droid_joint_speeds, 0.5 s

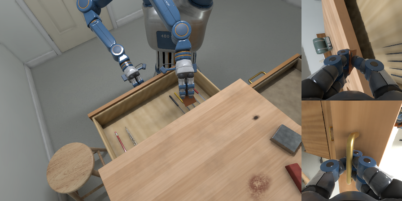R joints 66 90 54 107 -21 -6 -94, 537 -98 45, 67 66 -35, 25 24 94, 0, tips 0 -8 114, 16 0 116, -16 0 116. L joints -62 92 -75 110 -23 -26 91, 617 122 177, 82 22 -53, -51 -13 -85, 0, tips 0 9 113, 15 -8 119, -15 -7 119. Torso joints 180. Camera 976 131 705, -49 -21 -85, -22 97 -11

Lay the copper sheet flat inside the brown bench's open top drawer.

[0.00, 0.00, 0.00, 0.00, 0.00, 0.00, 0.00, 1.00, 0.000, 0.000, -0.002, -0.002, 0.002, 0.002, 0.002, 0.002, 0.002, 0.12, -0.19, 0.20, -0.29, -0.20, 0.37, 0.04, 1.00, 0.000, 0.002, 0.002, 0.000, -0.002, 0.002, 0.000, -0.002, 0.002, 0.000]
